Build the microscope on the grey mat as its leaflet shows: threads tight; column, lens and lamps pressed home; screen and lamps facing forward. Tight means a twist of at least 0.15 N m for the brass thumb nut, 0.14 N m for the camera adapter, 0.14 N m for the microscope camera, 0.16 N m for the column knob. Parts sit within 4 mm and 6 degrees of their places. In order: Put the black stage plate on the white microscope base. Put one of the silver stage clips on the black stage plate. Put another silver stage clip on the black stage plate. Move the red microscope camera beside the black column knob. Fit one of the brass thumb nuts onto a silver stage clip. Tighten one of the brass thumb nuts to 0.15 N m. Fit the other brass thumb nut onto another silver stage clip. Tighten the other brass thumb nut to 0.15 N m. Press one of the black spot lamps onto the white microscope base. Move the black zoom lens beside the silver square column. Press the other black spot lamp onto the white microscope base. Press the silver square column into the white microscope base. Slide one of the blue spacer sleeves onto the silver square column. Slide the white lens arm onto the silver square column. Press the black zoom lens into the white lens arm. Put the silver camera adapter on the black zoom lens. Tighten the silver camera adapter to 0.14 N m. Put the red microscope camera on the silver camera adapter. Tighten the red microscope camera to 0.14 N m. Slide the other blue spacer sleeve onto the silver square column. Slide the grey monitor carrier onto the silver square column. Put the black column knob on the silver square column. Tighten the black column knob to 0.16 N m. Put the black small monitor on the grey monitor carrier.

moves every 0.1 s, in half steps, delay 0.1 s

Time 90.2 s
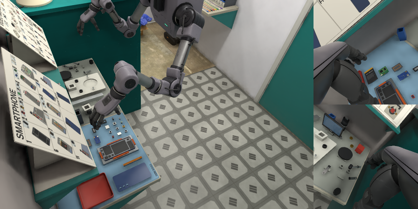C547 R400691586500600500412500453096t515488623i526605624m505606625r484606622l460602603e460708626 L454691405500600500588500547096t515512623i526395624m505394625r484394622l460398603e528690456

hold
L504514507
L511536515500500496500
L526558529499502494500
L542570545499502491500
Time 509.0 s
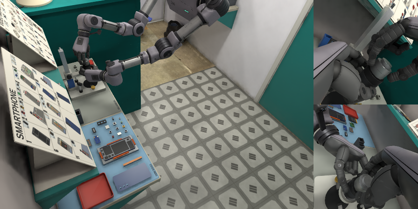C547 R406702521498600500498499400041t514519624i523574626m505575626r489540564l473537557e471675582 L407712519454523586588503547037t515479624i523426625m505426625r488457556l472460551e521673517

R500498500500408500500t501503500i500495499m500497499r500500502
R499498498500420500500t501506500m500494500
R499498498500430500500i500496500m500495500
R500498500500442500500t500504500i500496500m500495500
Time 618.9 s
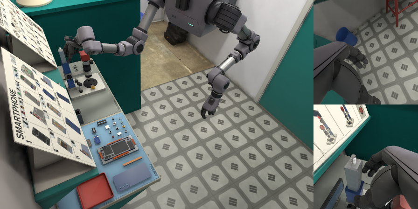C547 R385689510458587474453503588051t515514624i523579626m505580625r489540565l473538559e478685539 L596757476531594516573466559079t515500624i525407625m505406626r489460566l473462559e646668538

hold
R505484504502494499500t500498500i500502500m500501500
R513470511505484497500t500497500i500503500m500503500
R521472516507476496500
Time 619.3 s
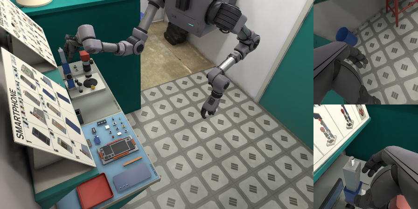C547 R387686511461588474448502585053t515513624i524581626m505581625r489540566l473538559e478685540 L596757476531594516573466559079t515500624i525407625m505406626r489460566l473462559e646668538

R528482516510470497500
R529490511510466497500
R528496505509466495500
R528500496507464496500
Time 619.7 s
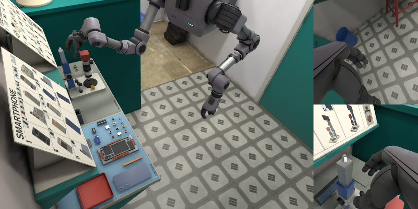C547 R393683513470591471429499570056t515512624i524582626m505583625r489540566l473538559e481689543 L596757476531594516573466559079t515500624i525407625m505406626r489460566l473462559e646668538

R528504484505464497500
R525510472502464496500
R521512460500464496500
R518516451498464497500
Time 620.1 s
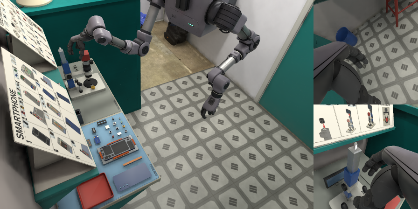C547 R399685507481592467412499548056t515512624i524582626m505583625r489540566l473538559e486691544 L596757476531594516573466559079t515500624i525407625m505406626r489460566l473462559e646668538

R515520438495464496500
R513522430495464496500
R510524425494464497500
R507528420494464497500
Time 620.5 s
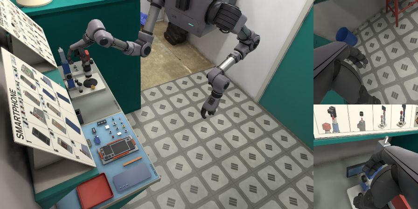C547 R403690492494592461403503522056t515512624i524582626m505583625r489540566l473538559e489690540 L596757476531594515573466559079t515500624i525407625m505406626r489460566l473462559e646668538

R504530419494464497500
R502532418493464500500
R501536417493464500500
R500542419493464500500
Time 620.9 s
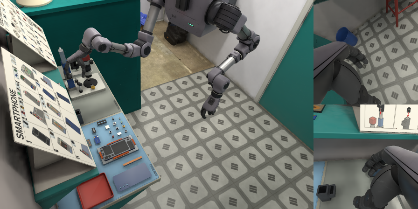C547 R404697474507590457400505494056t515512624i524582626m505583625r489540566l473538559e487688537 L596757476531594515573466559079t515500624i525407625m505406626r489460566l473462559e646668538

R499544422494466501500
R496552424494464501500
R494558425492464502500
R491570432490468503500
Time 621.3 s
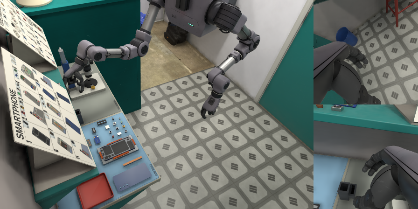C547 R404708457518588457406504467056t515512624i524582626m505583625r489540566l473538559e482684534 L596757476531594515573466559079t515500624i525407625m505406626r489460566l473462559e646668538

R491578440490470503500
R496566461495480503500
R497548479497492502500
R499526491497498502500
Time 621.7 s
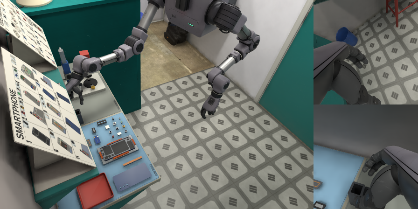C547 R403722447524587456412501453056t515512624i524582626m505583625r489540566l473538559e477679531 L596757476531594515573466559079t515500624i525407625m505406626r489460566l473462559e646668538

R499510498
hold
hold
R502518496
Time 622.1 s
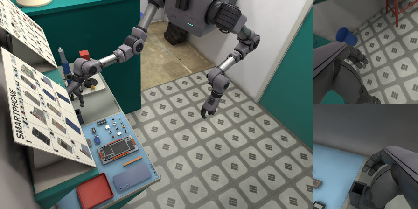C547 R403723447523586456412499453056t515512624i524582626m505583625r489540566l473538559e477679531 L596757476531594516573466559079t515500624i525407625m505406626r489460566l473462559e646668538

R505538493
R506542490
R504536491t500503500i500498500m500498500
R503528494500500500500t500506500i500495500m500495500
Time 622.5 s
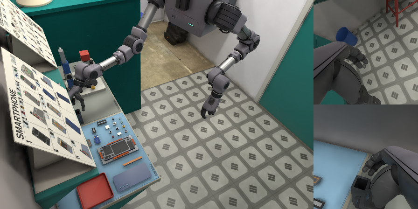C547 R404731445523586456412500453055t515512624i524582626m505582625r489540566l473538559e476677530 L596757476531594515573466559079t515500624i525407625m505406626r489460566l473462559e646668538

R502522496m500495500
Rt500504500i500495500m500495500
R500502500t500504500i500495500m500495500
R500500500i500495500m500495500
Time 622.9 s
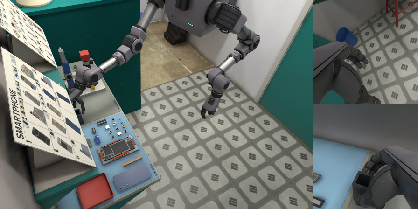C547 R404734445523586456412500453043t515518624i523576626m505576625r489540566l473538559e475677529 L596757476531594516573466559079t515500624i525407625m505406626r489460566l473462559e646668538

Rt500503500i499495500m500495500
Rt500503500i499495500m500495500
Rt500503500i499494500m500495500
Rt500504500i499494500m500495500
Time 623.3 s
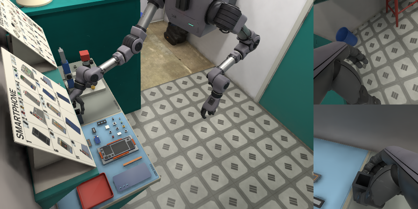C547 R404734445523586456412500453035t515521624i523570626m505570626r489540566l473538559e475677529 L596757476531594516573466559079t515500624i525407625m505406626r489460566l473462559e646668538

Ri500497499m500498499
Rt502517496i499493497m500493497r500500498l500500499
Rt503528492i499488496m500488495r500500497l500500497
Rt503531490i499485496m500487495
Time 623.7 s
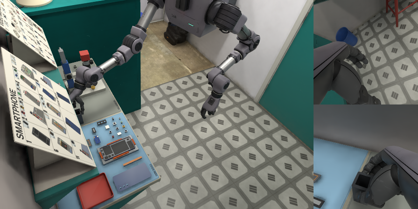C547 R404734445523587456412500453031t515523624i522569625m505569625r489540564l473538558e475677529 L596757476531594516573466559079t515500624i525407625m505406626r489460566l473462559e646668538

Rt503531490i499484496m500485495r500500497
Rt503530490r500500497l500500498
Rl500500498
Ri499484495m500485494r500500497l500500498
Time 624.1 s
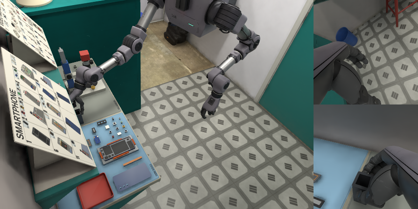C547 R404734445523586456412500453030t514523624i522568625m505568625r489540561l473538555e475677529 L596757476531594516573466559079t515500624i525407625m505406626r489460566l473462559e646668538

R500496500l500501498
R500474500
R499450505499504498500r500501498l500501498
R495428524500516496500
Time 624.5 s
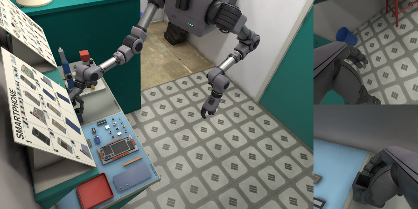C547 R404728445523586455411500454030t514523624i522568625m505568625r489540558l473539553e477678530 L596757476531594516573466559079t515500624i525407625m505406626r489460566l473462559e646668538

R494420545501528495500
R493420557500534496500r500501499l500501499
R494424561500536496500
R495428560500536496500
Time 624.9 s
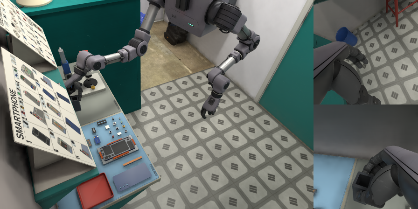C547 R403711456515586450403503476030t514523624i522568625m505568625r488542557l472540551e484685534 L596757476531594516573466559079t515500624i525407625m505406626r489460566l473462559e646668538

R496426562498536497500t504530490r500501499
R498428557498536497500
R498422557499538498500
R497420550500536500500
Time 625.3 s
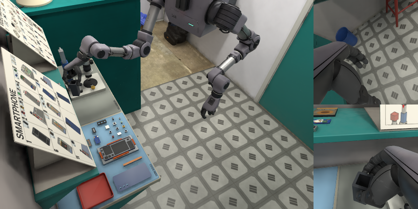C547 R402695469502584446400505504030t514523624i522568625m505568625r488543556l472540551e488687535 L596757476531594516573466559079t515500624i525407625m505406626r489460566l473462559e646668538

R495418547500536500500
R492416542502536499500
R488414539503538498500
R482418538504538500500
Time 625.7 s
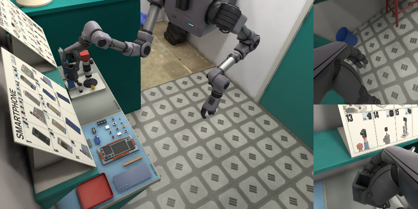C547 R400677479487585448405505532030t514523624i522568625m505568625r488543556l472540551e486683530 L596757476531594516573466559079t515500624i525407625m505406626r489460566l473462559e646668538

R477426536506536499500
R471434538506536499500
R466436540504538500500
R466444545504538500500
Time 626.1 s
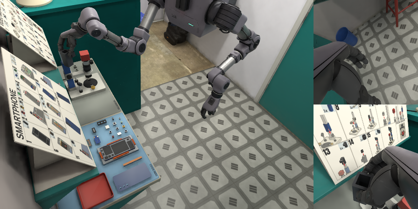C547 R393662488475586456418504557030t514523624i522568625m505568625r488543556l472540551e478675525 L596757476531594516573466559079t515500624i525407625m505406626r489460566l473462559e646668538

R467448547504538500500
R466454549503538501500
R466458549503536501500
R467466551504536502500
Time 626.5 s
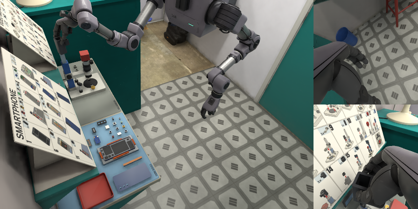C547 R385652499463587467437503578030t514523624i522568625m505568625r488543556l472540551e468667525 L596757476531594516573466559079t515500624i525407625m505406626r489460566l473462559e646668538

R471476549502534503500
R480502534501524502500
R491524517500512500500
R497522506
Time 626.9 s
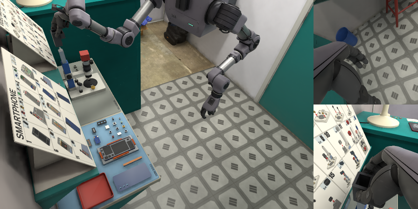C547 R381652507457587475452502588030t514523624i522568625m505568625r488543556l472540551e464666528 L596757476531594516573466559079t515500624i525407625m505406626r489460566l473462559e646668538

hold
hold
hold
R502500499
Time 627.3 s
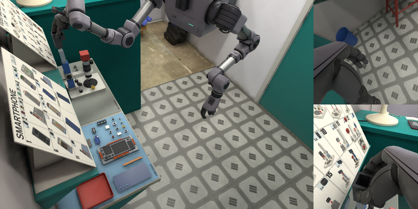C547 R381653507457587475453502588030t514523624i522568625m505568625r488543556l472540551e464666528 L596757476531594516573466559079t515500624i525407625m505406626r489460566l473462559e646668538

R502504499
R502508499
R500508500
R500508500
R501510502
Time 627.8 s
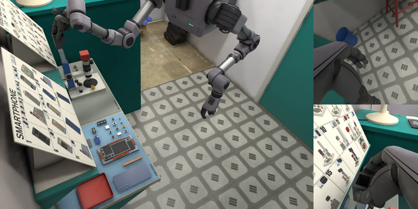C547 R381654507457587475453502588030t514523624i522568625m505568625r488543556l472540551e464667528 L596757476531594516573466559079t515500624i525407625m505406626r489460566l473462559e646668538

R501510502
R500510500
R500510500
R500510500
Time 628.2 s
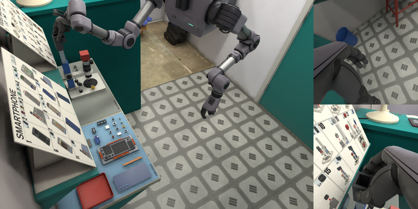C547 R381656507457587475453502588030t514523624i522568625m505568625r488543556l472540551e465669529 L596757476531594516573466559079t515500624i525407625m505406626r489460566l473462559e646668538

R500508500t505531489
R500508500
R500508500
hold
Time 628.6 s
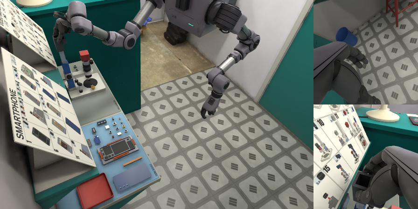C547 R381658507457587475453502588030t515523624i522568625m505568625r488543556l472540551e466670530 L596757476531594516573466559079t515500624i525407625m505406626r489460566l473462559e646668538

hold
hold
R500518500
R500538500
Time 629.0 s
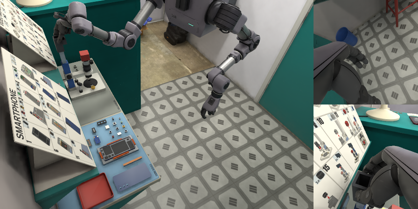C547 R381660507457587475453502588030t515523624i522568625m505568625r488543556l472540551e466671530 L596757476531594516573466559079t515500624i525407625m505406626r489460566l473462559e646668538

R500560500
R500570500
R500558500
R500542500
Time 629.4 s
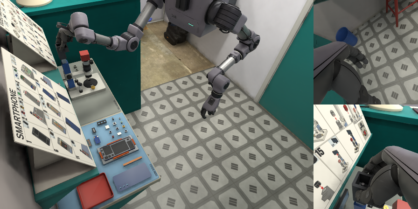C547 R381674507457587475453502588030t515523624i522568625m505568625r488543556l472540551e470677534 L596757476531594516573466559079t515500624i525407625m505406626r489460566l473462559e646668538

R500522500
R500512500
hold
hold
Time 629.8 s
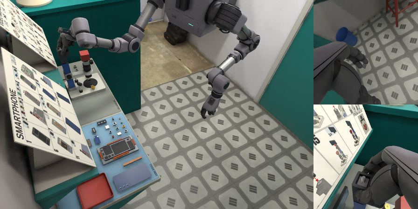C547 R381677507457587475453501588030t515523624i522568625m505568625r488543556l472540551e471678535 L596757476531594516573466559079t515500624i525407625m505406626r489460566l473462559e646668538

hold
Rt501516496i499492498m500492497
R501498502t501500500i500499500m500499500
Rt500499500i500501500m500501500
R502500499
Rt500501500i500501500m500501500
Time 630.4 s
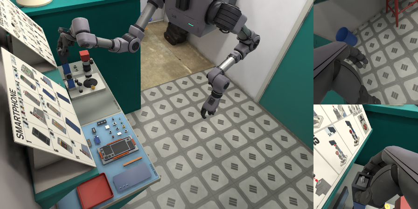C547 R381677507457587475453502588034t515521624i523570625m505570626r488543556l472540551e472678535 L596757476531594516573466559079t515500624i525407625m505406626r489460566l473462559e646668538

Rt500500499i500501500m500501500
R501498502t500496500i500505500m500505500
R504494502t500492500i501509500m500509500r500498505l500499504
R507486505r500499505l501498505
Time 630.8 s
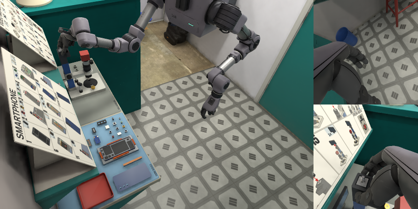C547 R381676508457587475453502588042t515518624i523575626m505575626r488542557l472540552e472678535 L596757476531594516573466559079t515500624i525407625m505406626r489460566l473462559e646668538

R510476506t500496500r500499505l501498506
R514470508r500499505l500499504
R516470507t500501500r500499505l500500503
R510480506l500500502
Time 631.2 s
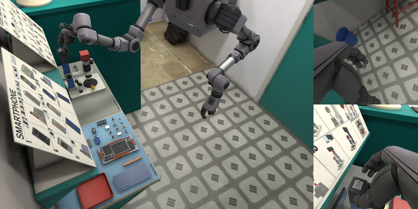C547 R384670509457587475453502588051t515514624i523579625m505580626r489540564l473538558e472678534 L596757476531594516573466559079t515500624i525407625m505406626r489460566l473462559e646668538

hold
Rr500500501
hold
hold
R500490500e502490499 L500490500e500490500
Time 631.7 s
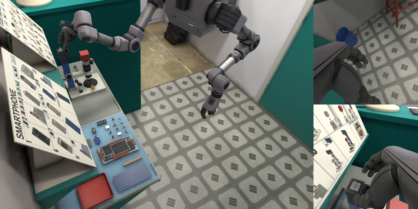C547 R385669509457587475453502588050t515514624i523579625m505580626r489540566l473538559e472678533 L596757476531594516573466559079t515500624i525407625m505406626r489460566l473462559e646668538

R500474500e502474499 L500474500e500474500
R500460500e500460500 L500460500e500460500
R502452499e499456498 L500452500e503454501
R500450500e498454497 L500450500e503454501
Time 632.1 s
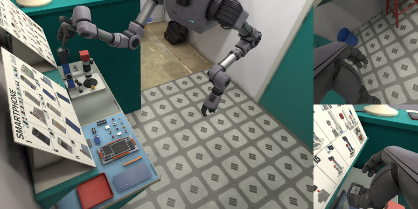C547 R385661509457587475453502588050t515514624i523579625m505580626r489540566l473538559e472670533 L596749476531594516573466559079t515500624i525407625m505406626r489460566l473462559e646661538

R500450500e498454497 L500452500e503456501
R500456500e500458500 L500458500e500458500
R500468500e504464502 L500468500e497462499
Re505478504 L500486500e495478499
